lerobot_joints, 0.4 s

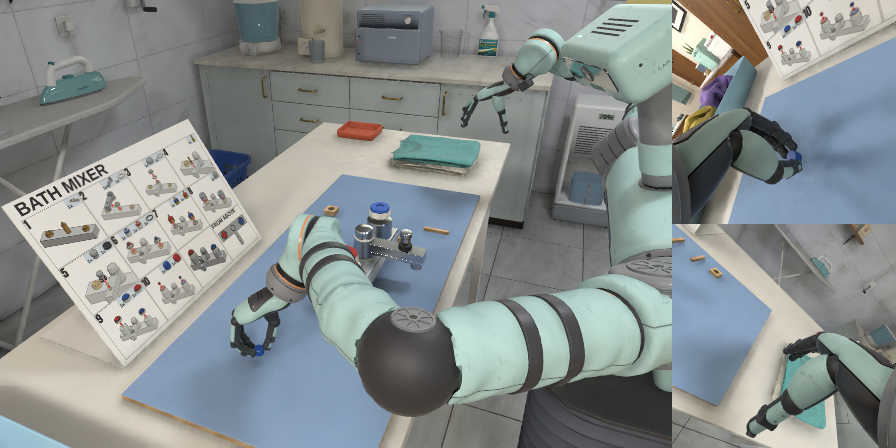R joints 138 132 -96 131 -121 96 -170, 403 -427 189, 0 0 -100, 98 -20 0, 81, tips 13 -10 103, 20 89 104, 6 90 105. L joints 98 71 -80 103 91 -102 129, 617 282 41, 0 0 -100, -77 -64 0, 10, tips 13 -27 104, 20 -49 105, 6 -49 105. Torso joints 129. Base. Camera 264 759 587, 36 -79 -50, -92 -40 -3
{"right_j1.pos": 138.1, "right_j2.pos": 132.2, "right_j3.pos": -95.9, "right_j4.pos": 131.0, "right_j5.pos": -120.9, "right_j6.pos": 96.2, "right_j7.pos": -170.4, "right_grip.pos": 100, "right_thumb_x.pos": 12.8, "right_thumb_y.pos": -10.4, "right_thumb_z.pos": 103.3, "right_index_x.pos": 19.7, "right_index_y.pos": 89.2, "right_index_z.pos": 104.3, "right_middle_x.pos": 5.6, "right_middle_y.pos": 89.8, "right_middle_z.pos": 105.3, "left_j1.pos": 98.2, "left_j2.pos": 70.7, "left_j3.pos": -80.2, "left_j4.pos": 102.5, "left_j5.pos": 90.9, "left_j6.pos": -102.1, "left_j7.pos": 129.2, "left_grip.pos": 12, "left_thumb_x.pos": 12.9, "left_thumb_y.pos": -26.7, "left_thumb_z.pos": 104.1, "left_index_x.pos": 20.4, "left_index_y.pos": -49.2, "left_index_z.pos": 105.3, "left_middle_x.pos": 5.9, "left_middle_y.pos": -49.2, "left_middle_z.pos": 105.4, "t1.pos": 128.6, "forward.pos": 0.0, "left.pos": 0.0, "turn_left.pos": 0.0}

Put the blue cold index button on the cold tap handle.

{"right_j1.pos": 138.1, "right_j2.pos": 132.2, "right_j3.pos": -95.9, "right_j4.pos": 131.0, "right_j5.pos": -120.9, "right_j6.pos": 96.3, "right_j7.pos": -170.4, "right_grip.pos": 100, "right_thumb_x.pos": 12.9, "right_thumb_y.pos": -10.4, "right_thumb_z.pos": 103.5, "right_index_x.pos": 19.7, "right_index_y.pos": 89.3, "right_index_z.pos": 104.6, "right_middle_x.pos": 5.5, "right_middle_y.pos": 90.1, "right_middle_z.pos": 105.7, "left_j1.pos": 104.7, "left_j2.pos": 69.5, "left_j3.pos": -79.9, "left_j4.pos": 103.9, "left_j5.pos": 99.3, "left_j6.pos": -109.7, "left_j7.pos": 133.6, "left_grip.pos": 0, "left_thumb_x.pos": 13.0, "left_thumb_y.pos": -32.0, "left_thumb_z.pos": 102.7, "left_index_x.pos": 19.3, "left_index_y.pos": -47.2, "left_index_z.pos": 104.7, "left_middle_x.pos": 5.6, "left_middle_y.pos": -46.7, "left_middle_z.pos": 104.4, "t1.pos": 128.6, "forward.pos": 0.0, "left.pos": 0.0, "turn_left.pos": 0.0}
